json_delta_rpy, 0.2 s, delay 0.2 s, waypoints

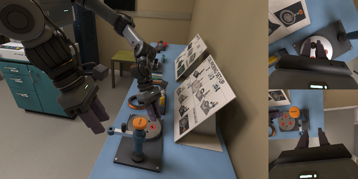R 428 -382 242, 44 5 -90, 10 -99 0, 35. L 565 -149 91, 40 -30 -87, -61 -80 0, 20. Base. Camera 569 -659 532, -16 84 -52, 98 21 3

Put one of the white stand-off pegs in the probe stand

{"right": {"position": {"x": -0.2, "y": 0.2, "z": -0.2}, "rotation": {"roll": 0.1, "pitch": 0.0, "yaw": 0.0}}, "left": {"position": {"x": -1.5, "y": -3.7, "z": -17.2}, "rotation": {"roll": -0.2, "pitch": -0.1, "yaw": 0.1}, "grip": 0.10}, "base": {"forward": 0.1, "left": 0.3, "turn_left": 0.0}}
